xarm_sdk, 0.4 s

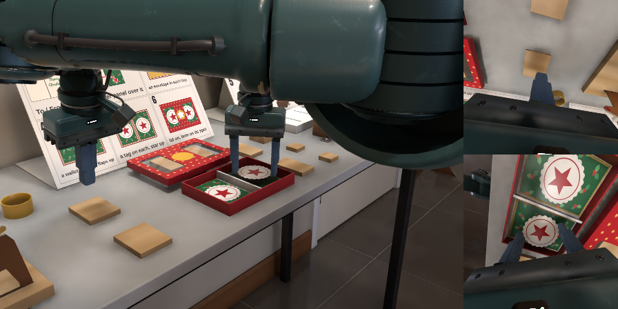R 465 -109 30, 0 1 -100, 84 55 1, 65. L 575 189 79, 13 0 -99, 1 100 0, 0. Base. Camera -86 539 398, 64 -67 -37, -73 -69 -1
right.set_servo_cartesian([465.5, -109.2, 29.7, 179.7, -0.6, 123.2])
right.set_gripper_position(505)
left.set_servo_cartesian([574.5, 188.6, 78.6, -179.9, 7.6, 179.5])
left.set_gripper_position(0)
base.move(0.0, 0.0, 0.0)

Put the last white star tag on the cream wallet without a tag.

right.set_servo_cartesian([465.2, -109.3, 20.8, 179.6, -0.5, 123.2])
right.set_gripper_position(621)
left.set_servo_cartesian([574.5, 188.7, 78.7, -179.8, 7.6, 179.5])
left.set_gripper_position(1)
